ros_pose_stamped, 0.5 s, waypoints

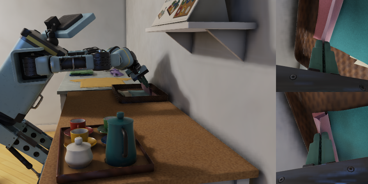R 716 -49 79, 55 0 -83, -83 0 -55, 2. L 715 143 80, 55 0 -83, -83 0 -55, 2. Base. Camera 336 -1682 378, 19 96 -20, 98 -19 0
right_pose: {position: {x: 0.7159, y: -0.0487, z: 0.0793}, orientation: {x: -0.677, y: 0.678, z: -0.205, w: 0.202}}
right_gripper: {position: 0.0018}
left_pose: {position: {x: 0.7145, y: 0.1434, z: 0.0796}, orientation: {x: -0.676, y: 0.678, z: -0.205, w: 0.204}}
left_gripper: {position: 0.0020}
base: {forward: 0.0000, left: 0.0000, turn_left: 0.000}

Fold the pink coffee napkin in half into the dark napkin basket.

right_pose: {position: {x: 0.6880, y: -0.0496, z: 0.0575}, orientation: {x: -0.675, y: 0.673, z: -0.212, w: 0.213}}
right_gripper: {position: 0.0008}
left_pose: {position: {x: 0.6877, y: 0.1436, z: 0.0571}, orientation: {x: -0.676, y: 0.673, z: -0.213, w: 0.212}}
left_gripper: {position: 0.0011}
base: {forward: -0.0001, left: -0.0001, turn_left: 0.000}
